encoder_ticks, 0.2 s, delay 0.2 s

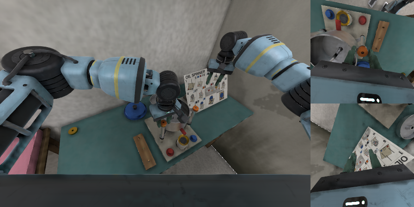R joints 106 33 -79 57 83 -98 39, 624 -320 283, 0 0 -100, 29 96 0, 38. L joints 116 7 -102 99 96 -78 114, 398 -38 229, 0 0 -100, -40 92 0, 37. Torso joints 474. Base. Camera 146 0 633, 67 0 -74, 0 -100 0
3252,2429,1150,2694,2997,937,2496,38,3363,2130,891,3173,3146,1159,3342,37,474,0,0,2048

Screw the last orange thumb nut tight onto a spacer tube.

3252,2429,1151,2693,2997,937,2495,38,3386,2127,868,3176,3163,1187,3869,0,475,0,0,2048
